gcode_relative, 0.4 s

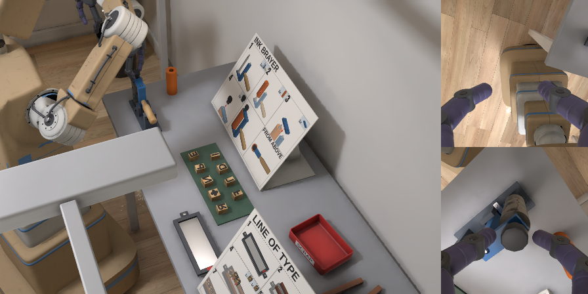R 405 -88 149, -1 0 -100, 88 48 -1, 36, tips 0 -27 146, 0 26 147. L 388 127 229, 0 0 -100, 0 -100 0, 46, tips 0 32 146, 0 -31 147. Base. Camera -356 -1225 1266, 49 47 -74, 72 -69 4

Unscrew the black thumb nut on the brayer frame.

T1 G91 G1 X0.4 Y-0.2 Z0.1 A0.0 B-0.1 C-7.5 S36.2
T2 G91 G1 X0.0 Y0.0 Z0.0 A0.0 B0.0 C0.0 S46.4
